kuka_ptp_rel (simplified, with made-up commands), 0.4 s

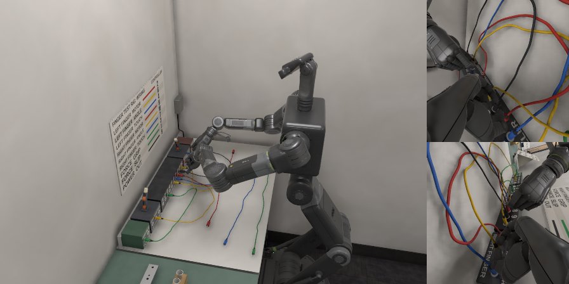R joints 26 36 -22 77 83 -55 -106, 556 -255 48, 62 5 -78, 0 100 7, 0, tips 17 39 106, 18 60 108, 6 45 62, -10 43 56, -22 42 51. L joints 63 7 -87 72 41 -45 -30, 549 -84 54, 62 19 -76, 0 97 24, 7, tips 18 -31 107, 18 -63 108, 6 -43 74, -10 -40 66, -22 -39 59. Torso joints 364. Base. Camera 14 1551 1296, 20 -83 -53, -97 -23 -1

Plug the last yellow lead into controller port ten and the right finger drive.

R: PTP_REL {A1 0.81, A2 -1.95, A3 -1.08, A4 -1.60, A5 -1.26, A6 1.01, A7 -0.10}
R: GRIP(0.2)
L: PTP_REL {A1 -0.08, A2 0.81, A3 0.06, A4 1.11, A5 -0.24, A6 -0.26, A7 0.24}
L: GRIP(6.7)
